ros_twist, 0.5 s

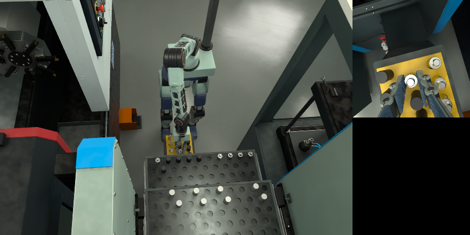R 513 -100 74, 26 -1 -97, -5 -100 0, 24. Base. Camera 1144 -276 1723, -46 10 -88, 13 99 4

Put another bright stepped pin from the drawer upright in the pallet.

twist: {linear: {x: 0.000, y: 0.000, z: -0.018}, angular: {x: 0.00, y: 0.00, z: 0.00}}
gripper: {position: 0.014}
cmd_vel: {linear: {x: 0.000, y: 0.000}, angular: {z: 0.000}}
